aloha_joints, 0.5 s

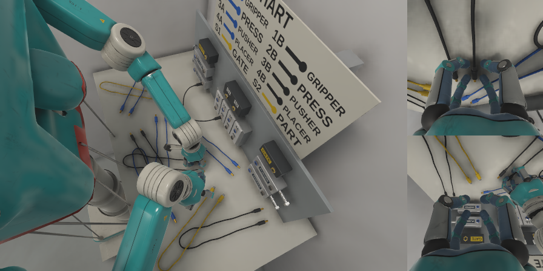R joints 0 27 -33 134 6 -99 -4, 328 -221 178, 43 -1 -90, 63 72 30, 30, tips 0 -22 123, 22 0 123, 0 21 123, -22 0 123. L joints 55 -8 -89 48 52 -58 6, 388 -79 15, 15 -8 -99, -30 95 -12, 30, tips 0 22 123, 21 0 123, 0 -22 123, -22 0 123. Torso joints 680. Base. Camera 237 -331 764, 26 40 -88, 91 -40 9
[0.963, -0.137, -1.547, 0.834, 0.907, -1.011, 0.099, 0.24, 0.000, 0.022, 0.123, 0.021, 0.000, 0.123, 0.000, -0.022, 0.123, -0.022, 0.000, 0.123, 0.007, 0.475, -0.572, 2.347, 0.113, -1.727, -0.063, 0.24, 0.000, -0.022, 0.123, 0.022, 0.000, 0.123, 0.000, 0.021, 0.123, -0.022, 0.000, 0.123, 0.680, 0.000, 0.000, 0.000]

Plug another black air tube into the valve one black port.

[0.965, -0.133, -1.545, 0.841, 0.907, -1.015, 0.101, 0.14, 0.000, 0.015, 0.123, 0.015, 0.000, 0.123, 0.000, -0.015, 0.123, -0.015, 0.000, 0.123, 0.007, 0.475, -0.572, 2.347, 0.113, -1.727, -0.063, 0.24, 0.000, -0.021, 0.122, 0.022, 0.000, 0.123, 0.000, 0.022, 0.123, -0.022, 0.000, 0.123, 0.680, 0.000, 0.000, 0.000]
